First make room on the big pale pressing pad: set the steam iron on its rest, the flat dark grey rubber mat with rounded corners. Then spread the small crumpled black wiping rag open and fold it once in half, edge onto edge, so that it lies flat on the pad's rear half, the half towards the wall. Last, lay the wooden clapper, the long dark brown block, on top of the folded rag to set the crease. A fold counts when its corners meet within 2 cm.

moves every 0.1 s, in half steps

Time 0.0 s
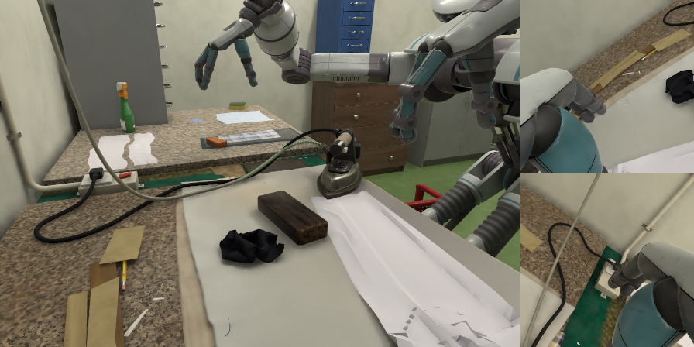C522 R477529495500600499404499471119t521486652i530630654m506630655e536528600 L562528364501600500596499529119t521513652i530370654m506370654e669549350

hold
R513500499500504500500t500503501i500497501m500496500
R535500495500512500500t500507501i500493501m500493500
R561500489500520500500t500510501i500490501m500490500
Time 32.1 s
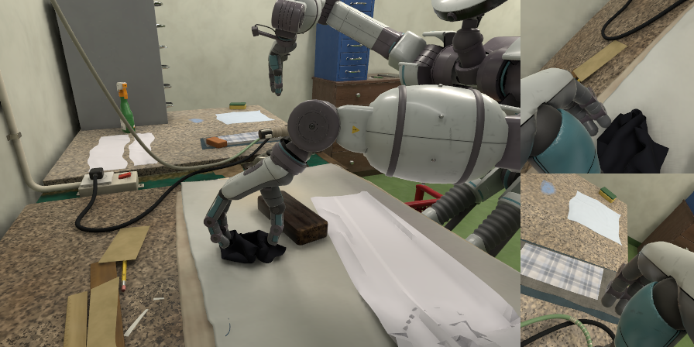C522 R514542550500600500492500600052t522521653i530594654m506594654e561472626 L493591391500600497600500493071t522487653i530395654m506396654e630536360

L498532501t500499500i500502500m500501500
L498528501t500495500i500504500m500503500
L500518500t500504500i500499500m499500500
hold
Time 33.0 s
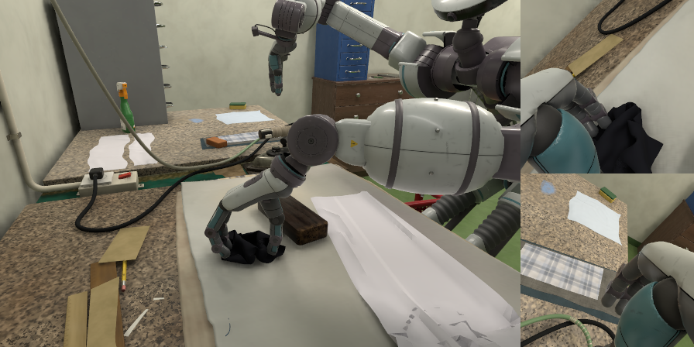C522 R514542550500600500492500600052t522521653i530594654m506594654e561472626 L493595391500600498600500493069t522487653i530397654m506397654e630538361

hold
L500504500
hold
hold
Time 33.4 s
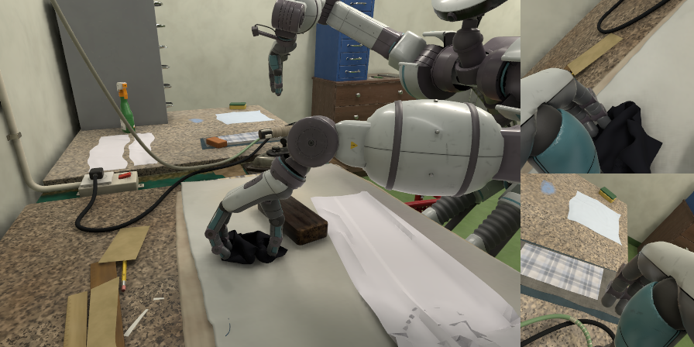C522 R514542550500600500492500600052t522521653i530594654m506594654e561473626 L493596391500600498600500493069t522487653i530397654m506397654e630539361

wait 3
L500502500
L500504500
hold
hold
Lt500503500i500497500m500497500
Lt500507500i500493500m500494500
L498504501t500512500i500488500m500491500
Lt500516500i500488500m500489500
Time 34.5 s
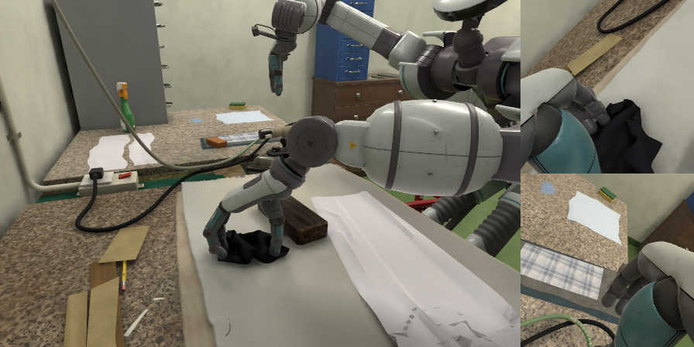C522 R514542550500600500492500600052t522521653i530594654m506594654e561473626 L492596391500600498600500493086t521495653i530388655m506390654e629539361

L498502501t500519499i500490500m500489500
L499502498499500503500t500519498i500491500m500488500
L497502499t500509499i500491500m500486500
Li500496501m500486500
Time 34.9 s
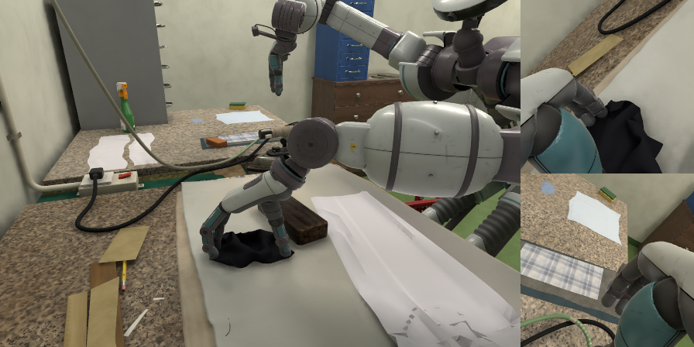C522 R514542550500600500492500600052t522521653i530594654m506594654e561473626 L492596391499600497600501493119t521514652i530374655m506374654e629539361

L498502501i500496499m500488499
L498502501t500498501m500496500
Lt501499500i500497499m500501500
L497502499t501495502i500499500m500505501
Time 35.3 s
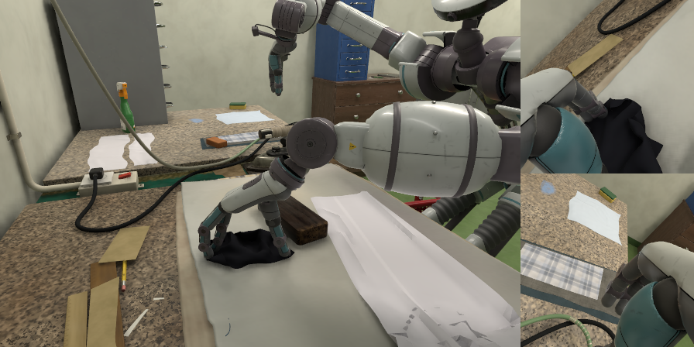C522 R514542550500600500492500600052t522521653i530594654m506594654e561472626 L492596391499600497600501493119t521514652i529376655m506367654e629539361

Lt501492503i500502501m500506501
Lt500493502i500502500
L497504499t500496501i500501500m500503500
hold
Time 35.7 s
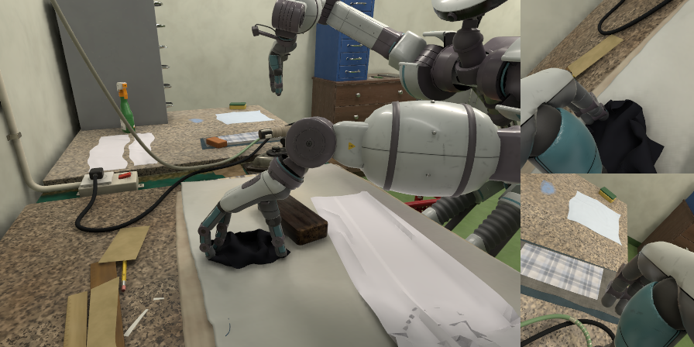C522 R514542550500600500492500600052t522521653i530594654m506594654e561473626 L491596391499600497600501493112t521509653i529380656m506373655e629539361

L497504499
Lt500499500m500501500
L497504499t500500501
L497502499
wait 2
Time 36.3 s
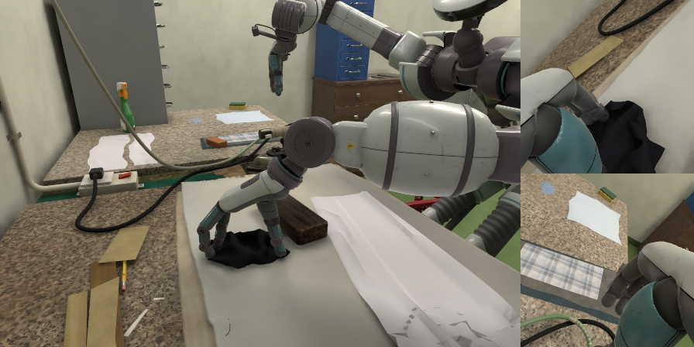C522 R514542550500600500492500600052t522521653i530594654m506594654e561473626 L491596391499600497600501493112t521510653i529382657m506374655e628539361

L500480500
L501456497i501494498
L505430492501494502500t500503499i501490497m500498499
L515420486502486499500m500497500
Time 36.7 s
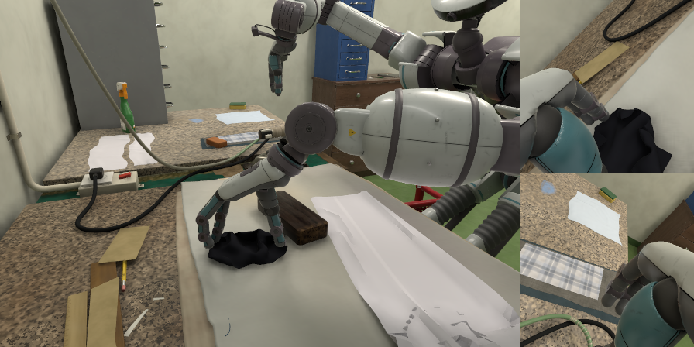C522 R514542550500600500492500600052t522521653i530594654m506594654e561473626 L491588390499600498600501494112t521510653i530380656m506374655e629537361

L527432475502476499500e521466488
L534452463502470499500m500499500e530468484
L537468461503466501500
L535472465503468498500
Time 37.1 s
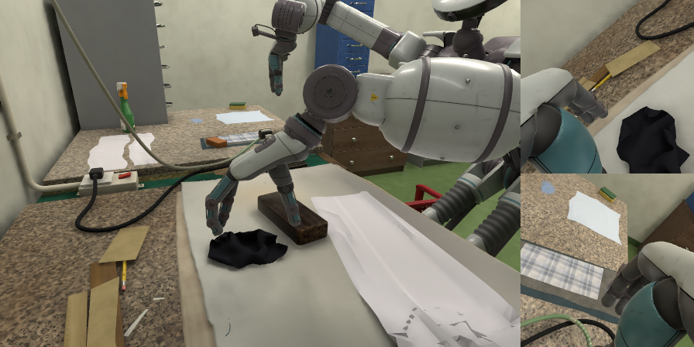C522 R514542550500600500492500600052t522521653i530594654m506594654e561473626 L497577385499600499599501512118t521512652i530376655m506371654e635531357

L527476472502474499500
L518482480502482499500
L510492489
L502498496499498498500
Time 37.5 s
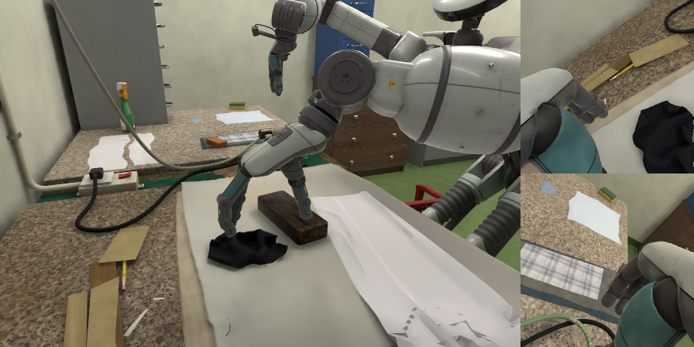C522 R514542550500600500492500600052t522521653i530594654m506594654e561473626 L502573379499600501596501529118t521512652i530376655m506371654e639529356

hold
hold
L498502504500496500500t500495501i500497499m500502500
L496506509500490500500t500491501i500501499m500506500
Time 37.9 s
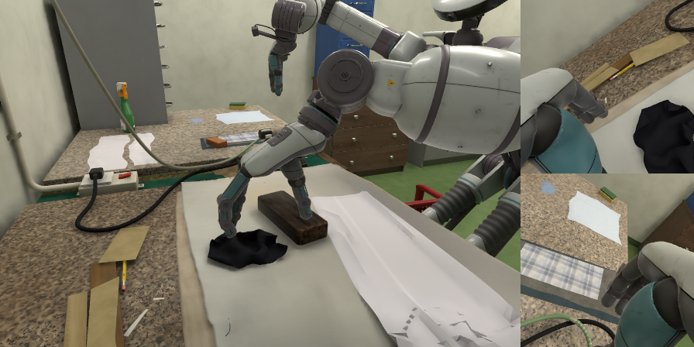C522 R514542550500600500492500600052t522521653i530594654m506594654e561473626 L502573379500600500596500530117t521511652i530376655m506372654e638529356

L494510513500484500500t500489501i500504499m500509500
L491514517500480500500t500489500i500506499m500510500
L491514517499476498500t500490500m500510500
L491516520499476498500t500489500i500505499m500511500
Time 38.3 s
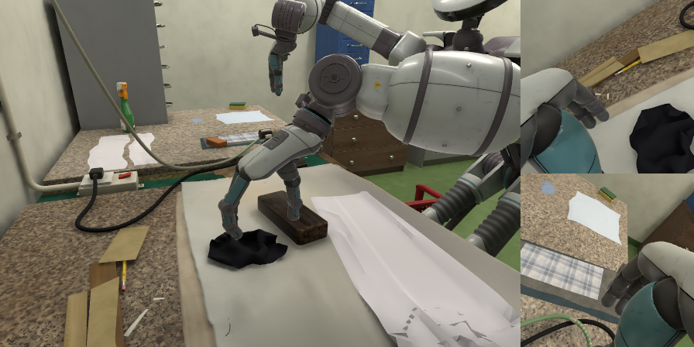C522 R514542550500600500492500600052t522521653i530594654m506594654e561473626 L501575382500600500591500541096t521498653i530383655m506382654e634530358

L489516521497474499500t500489500i500507500m500511500e471498513
L491516520497474499500t500489500i500510500m500511500e469498514
L489514521498474501500t500490500i500511500m500511500e467500515
L491516520499474498500t500491500i500511500m500511500
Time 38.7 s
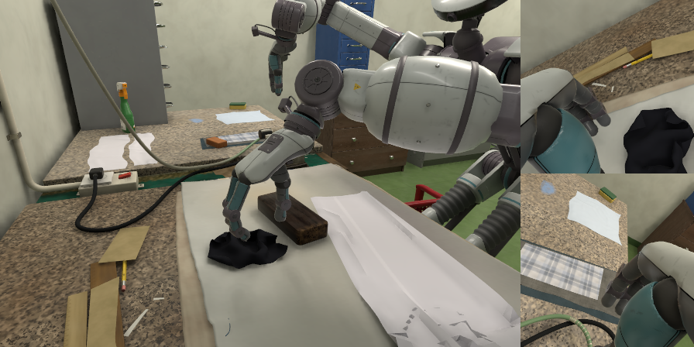C522 R514542550500600500492500600052t522521653i530594654m506594654e561473626 L498579387500600499581500559068t521484653i530394655m506398654e628530361

L491516520499474498500t500492500i500510500m500511500
L489516521499476498500t500492500i500510500m500510500
L489518521497476499500t500499500i500510500m500505500
L491516520497474499500t500498500i500506500m500503500
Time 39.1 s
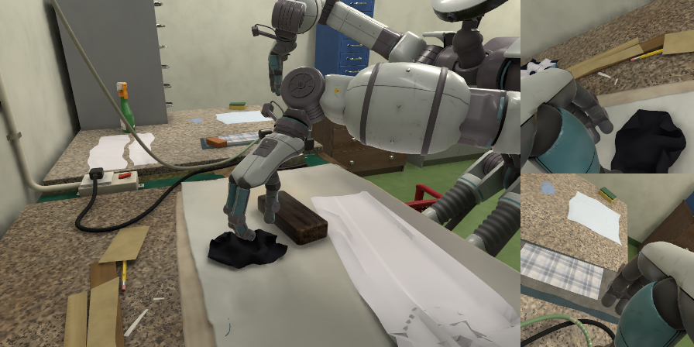C522 R514542550500600500492500600052t522521653i530594654m506594654e561473626 L496582391501600499568500573046t521475654i530407655m506410654e621532365

L492516521499474498500i500502500
L491516520499474498500t501491499i500504499m500504500
L490516518499478498500t500498500i500501500m500501500e467500522
L492516514497482499500
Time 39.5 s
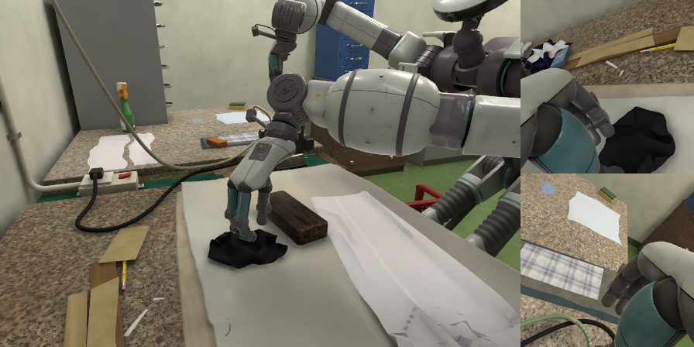C522 R514542550500600500492500600052t522521653i530594654m506594654e561473626 L495586395502600499554500584038t522471653i530412654m506413654e614533369

L496520509498486501500
L497528507500492500500m500499500
L498532504
L498532501
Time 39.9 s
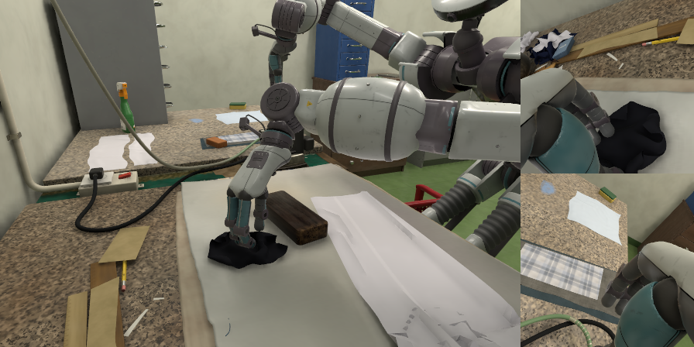C522 R514542550500600500492500600052t522521653i530594654m506594654e561473626 L494591396502600498548501588042t521473654i530411655m506411654e611535372

L500530500
L502524499
L500516500
L500506500
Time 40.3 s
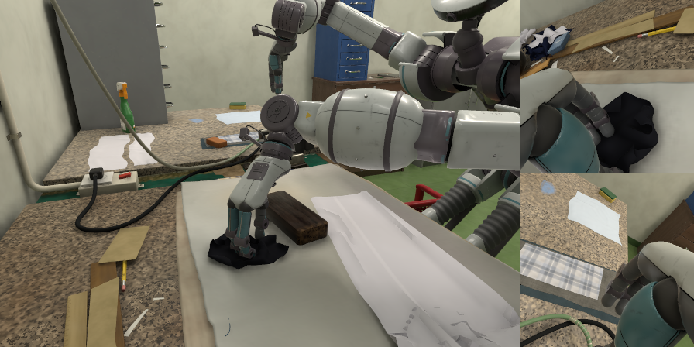C522 R514542550500600500492500600052t522521653i530594654m506594654e561473626 L494596396502600498548501588042t521473653i530411655m506411654e611538372

L500502500500498500500
hold
hold
hold
L500504500
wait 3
Lt501500499
hold
hold
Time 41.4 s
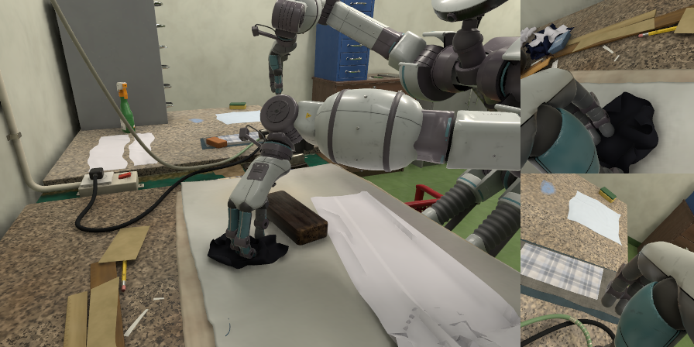C522 R514542550500600500492500600052t522521653i530594654m506594654e561473626 L494596396502600498547501588041t522473653i530411655m506411654e611538372

L500504500
Lt500500501
hold
hold
L500506500
Lt499501500
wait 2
Lt499505500i500497499m500497500
L501504502t499509500i501493499m500493500
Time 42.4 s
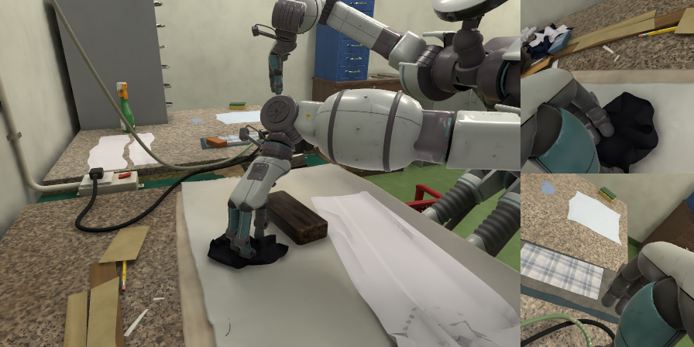C522 R514542550500600500492500600052t522521653i530594654m506594654e561473626 L494596397502600498547501588043t522473653i530410654m506410654e611538372

L500504504t499514500i500489500m500490500
L501502506t500518500i500489501m500489500
L501502506t500520499i500490500m500489500
L503502505t501519499i500488500m500489500
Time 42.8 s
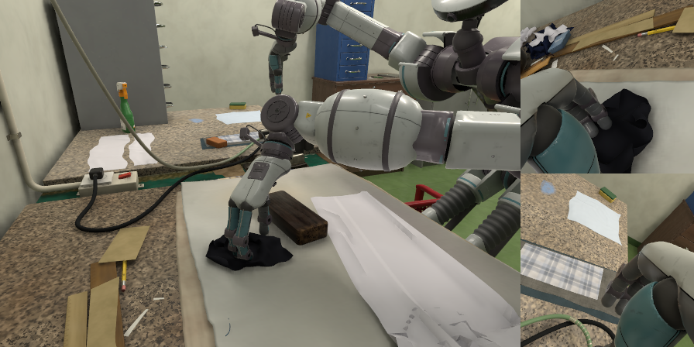C522 R514542550500600500492500600052t522521653i530594654m506594654e561473626 L494596398502600498547501588077t521494653i530397655m506396654e611538372

L503502505t500509500i500485500m500489500
L502502503i500487500m500488500
L500502504i500495500m500489500
L500502504m500491500
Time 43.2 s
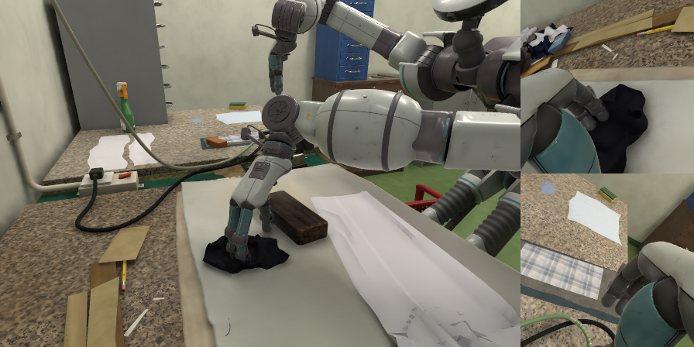C522 R514542550500600500492500600052t522521653i530594654m506594654e561473626 L495596398502600498547501588096t521500653i530383655m506385654e611538372

L501502506i500502500
L502502503500500500500
L502502503m500499500
L500502504m500501500
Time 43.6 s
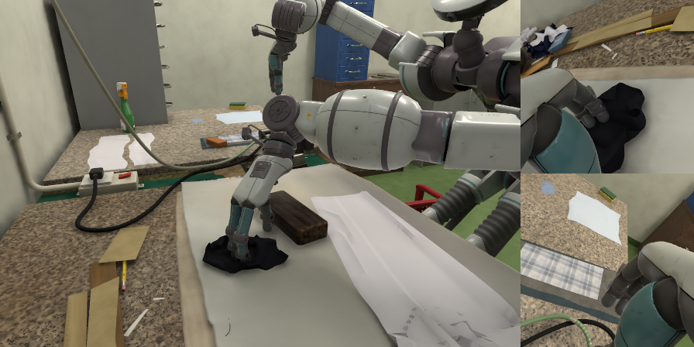C522 R514542550500600500492500600052t522521653i530594654m506594654e561473626 L495596399502600498547501588097t521500653i530385655m506380654e611539372

L501502506m500502500
L501502506m500503500
L501502506m500504501
L501502506t501500501m500504501
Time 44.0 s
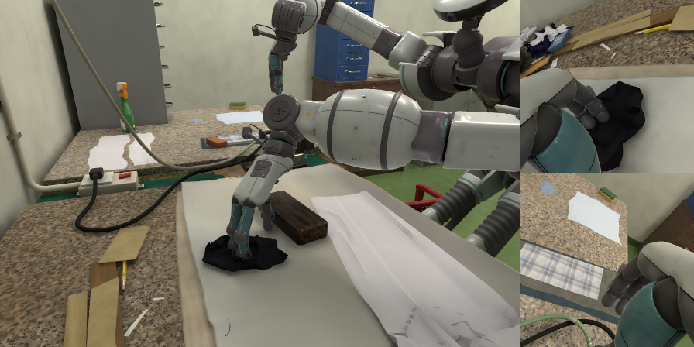C522 R514542550500600500492500600052t522521653i530594654m506594654e561473626 L495596400502600498547501588096t521499653i530385655m506381654e611539372

L501504506
L501504506m500504500
Lm500504500
Lt500501499
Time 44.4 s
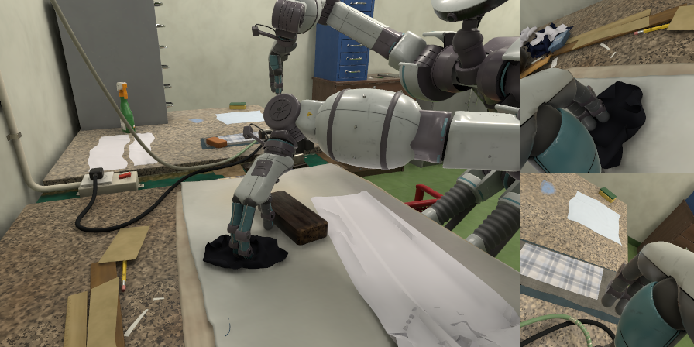C522 R514542550500600500492500600052t522521653i530594654m506594654e561473626 L496596401502600498547501588094t521499654i530385655m506385655e610539372

L501504502498500501500
hold
hold
Lm500499500
Lt500502500m500498500
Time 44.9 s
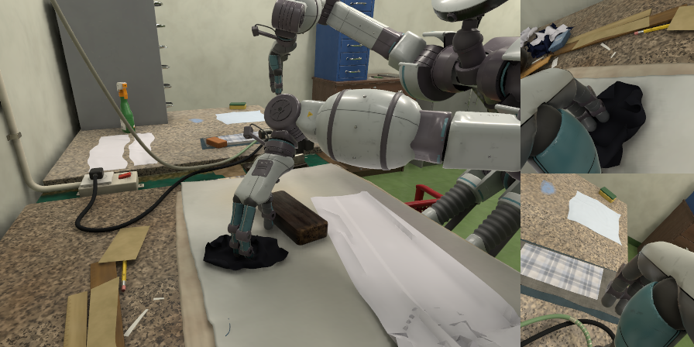C522 R514542550500600500492500600052t522521653i530594654m506594654e561473626 L496596401501600498547501588093t521499653i530385655m506386655e611539372

L500492500t500497500i500503500m500503500
L500470500t500493500i500506500m500507500
L501446495500506500500t500489500i500509500m500510500
L510430482500514500500t500488500i500510500m500511500
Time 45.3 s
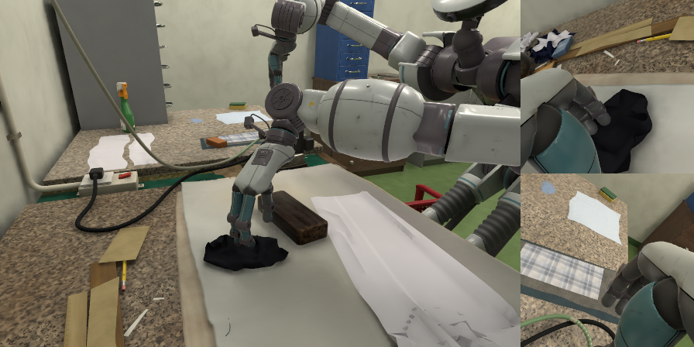C522 R514542550500600500492500600052t522521653i530594654m506594654e561473626 L496589401502600498550501587077t521491653i530392655m506394655e611537372

L521430466501524502500t500490500i500511500m500505500e545464466
L528444453503532501500t500496500i500505500m500505500
L531464446503536501500t500497500i500504500m500504500
L529472447503538501500t500495500i500504500m500503499
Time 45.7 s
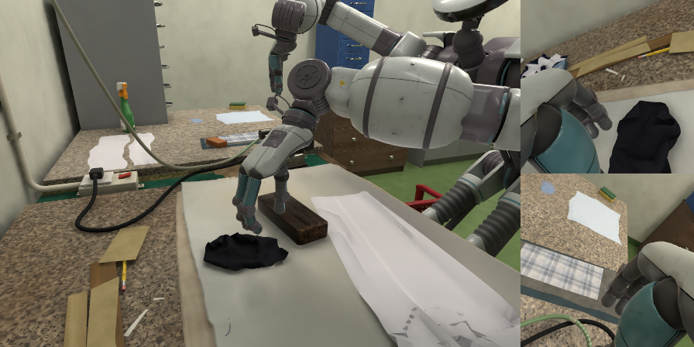C522 R514542551500600500492500600052t522521653i530594654m506594654e561473626 L502578391501600498568501573063t522484653i530400655m506401655e623531363

L528476453503534501500t500501500i500501500m500501500
L522480463503528501500t500501500i500501500m500501500
L513486476503518501500t500501500
L504494488t500499500
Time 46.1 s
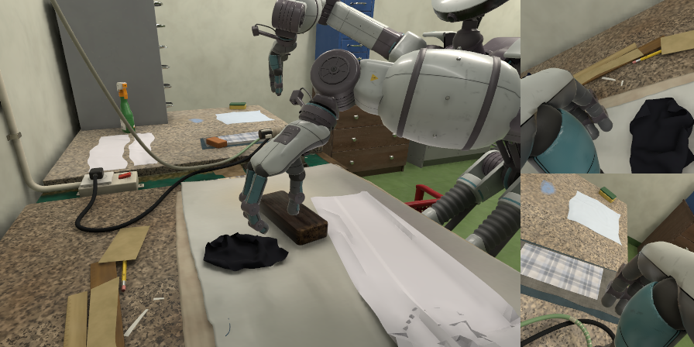C522 R514542550500600500492500600052t522521653i530594654m506594654e561473626 L505574384500600500580500560061t521483653i530402655m506402655e634531358

hold
hold
L500500500
L499502503500498500500t500497500i500503500m500503500e500494500
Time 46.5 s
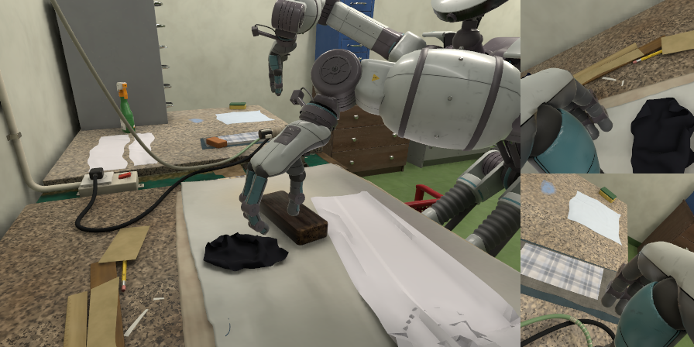C522 R514542550500600500492500600052t522521653i530594654m506594654e561473626 L505574384500600500580500560060t521482653i530402655m506402655e635531358

L497508507500490500500t500494500i500506500m500505500e487494506
L491516512500480500500t500491500m500505500
L489526516500470500500t500496500i500505500m500505500
L486530520499464498500t500497500i500505500m500505500
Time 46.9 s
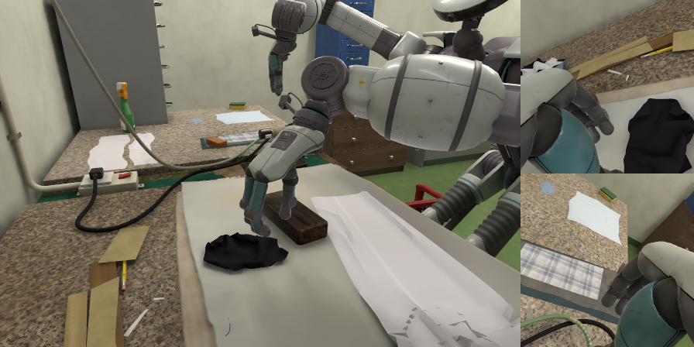C522 R514542550500600500492500600052t522521653i530594654m506594654e561473626 L504578387500600500569500572046t522475653i530409655m506409655e630531360

L486530523499462498500t500497500m500504500
L484528524499462498500t499500500i500501500m500501500
L483530522497462499500t500493499i500505499m500503499e441506533
L484530524496462498500t500499500i500501500m500501500
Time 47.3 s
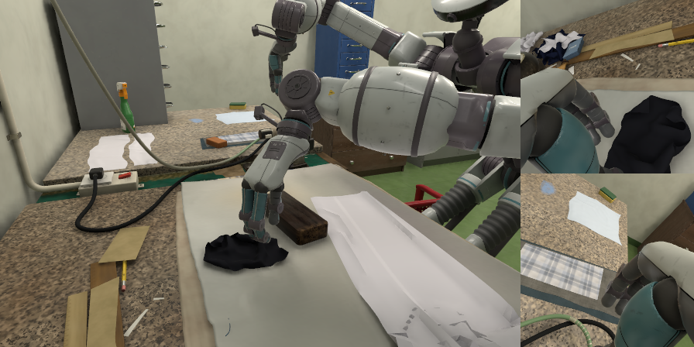C522 R514542550500600500492500600052t522521653i530594654m506594654e561473626 L501583391501600500549500587041t521473653i530412654m506412654e619534366

L486530523498462497500t500497500i500503500m500501500
L486526520499466498500t500501500i500498500
L490522515499474498500
L495512510497482499500t500501500i500498500
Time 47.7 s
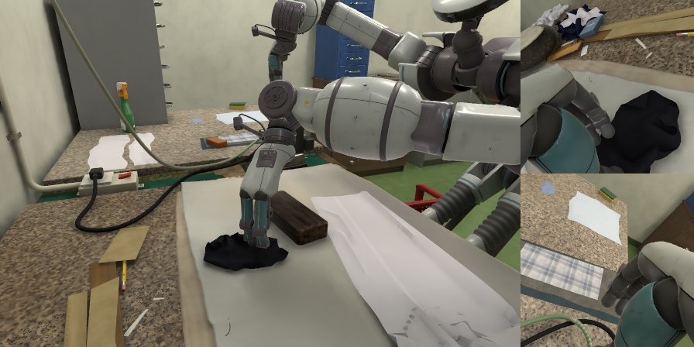C522 R514542550500600500492500600052t522521653i530594654m506594654e561473626 L498589395502600500527500596038t521471653i530413654m506412654e610537372

L498504504
L498502501500498500500
hold
L500500500
hold
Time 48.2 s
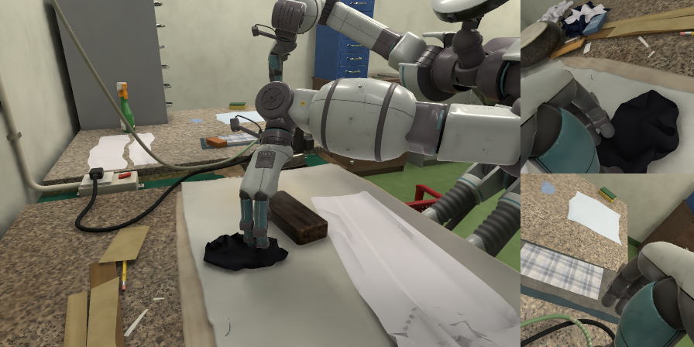C522 R514542550500600500492500600052t522521653i530594654m506594654e561473626 L498590395502600499523500597039t521472653i530412654m506412654e608537374

hold
L493510504
L486520511
L484524512
L487522506e489500509
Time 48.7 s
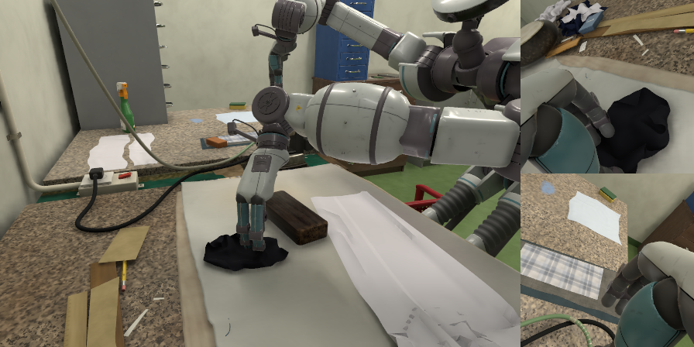C522 R514542550500600500492500600052t522521653i530594654m506594654e561473626 L496592397502600499523500597039t521472653i530412654m506412654e606539376

L493520500e496502505
L498514497
L501510497
hold
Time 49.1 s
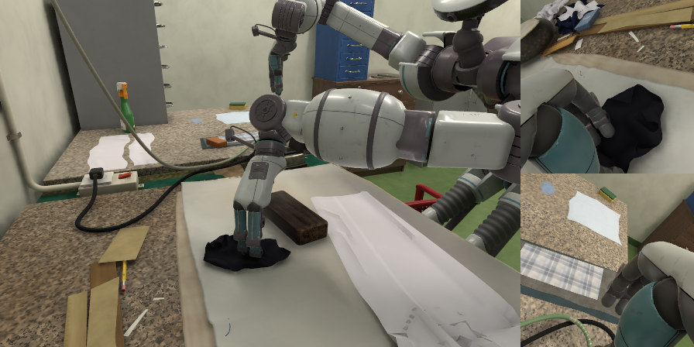C522 R514542550500600500492500600052t522521653i530594654m506594654e561473626 L495596397502600499523500597039t521472653i530412654m506412654e606539376

L499502498
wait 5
L500504500i500499501
hold
Lt500499501
hold
Lt500499500
